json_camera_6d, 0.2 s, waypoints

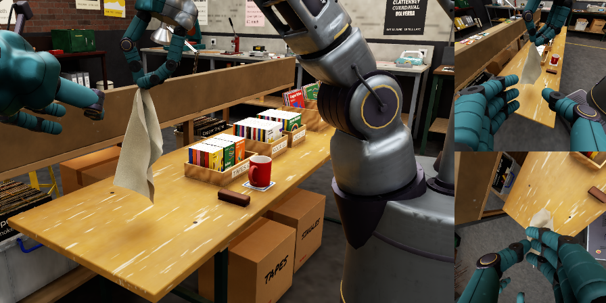R -211 -193 1005, -37 89 28, 93 34 16, 0, tips 0 -13 231, 37 1 232, 0 12 237, -37 1 232. L -301 -81 765, 20 20 96, 97 8 -22, 56, tips 0 44 232, 37 -41 235, 0 -41 235, -37 -41 235. Camera 580, 1 -94 -33
{"right": {"position": [-0.211, -0.193, 1.005], "rotation": [-0.045, -0.317, 0.947, 0.928, 0.337, 0.157], "gripper": 0.000, "thumb": [0.000, -0.013, 0.231], "index": [0.037, 0.001, 0.232], "middle": [0.000, 0.012, 0.237], "ring": [-0.037, 0.001, 0.232]}, "left": {"position": [-0.301, -0.081, 0.765], "rotation": [0.123, -0.976, 0.181, 0.972, 0.082, -0.220], "gripper": 0.056, "thumb": [0.000, 0.044, 0.232], "index": [0.037, -0.041, 0.235], "middle": [0.000, -0.041, 0.235], "ring": [-0.037, -0.041, 0.235]}}

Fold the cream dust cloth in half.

{"right": {"position": [-0.214, -0.194, 1.010], "rotation": [0.086, -0.323, 0.943, 0.929, 0.368, 0.041], "gripper": 0.000, "thumb": [0.000, -0.002, 0.226], "index": [0.037, 0.001, 0.231], "middle": [0.000, -0.002, 0.231], "ring": [-0.037, 0.000, 0.232]}, "left": {"position": [-0.301, -0.082, 0.765], "rotation": [0.124, -0.976, 0.180, 0.972, 0.083, -0.221], "gripper": 0.056, "thumb": [0.000, 0.044, 0.232], "index": [0.037, -0.040, 0.234], "middle": [0.000, -0.041, 0.235], "ring": [-0.037, -0.040, 0.234]}}
